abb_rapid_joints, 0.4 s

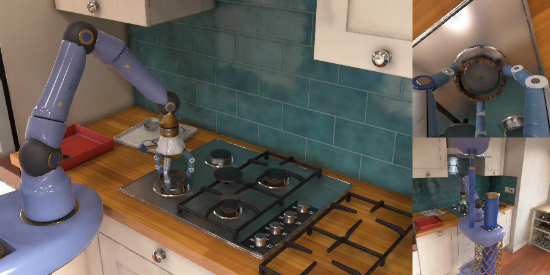R joints -13 30 -30 117 23 40 -63, 458 -86 38, 0 0 -100, 87 50 0, 88, tips 0 -54 147, 45 25 147, -45 25 147. Torso joints 595. Base. Camera -596 -1206 882, 67 61 -42, 66 -75 -3
MoveAbsJ [-12.9,29.7,-30.4,116.6,23.5,39.5,-62.6], vmax, fine, tool0;
g_MoveTo 88.2;
Set_thumb [0.0,-53.9,146.9];
Set_index [45.1,24.8,146.7];
Set_middle [-44.5,24.7,146.8];
Set_torso [594.9];
Set_base [0.0,0.0,0.0];

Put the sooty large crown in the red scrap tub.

MoveAbsJ [-15.0,25.4,-32.9,114.9,19.5,45.0,-59.3], vmax, fine, tool0;
g_MoveTo 73.3;
Set_thumb [0.0,-48.1,146.8];
Set_index [33.9,19.4,145.9];
Set_middle [-33.1,18.9,145.9];
Set_base [0.0,0.1,0.0];
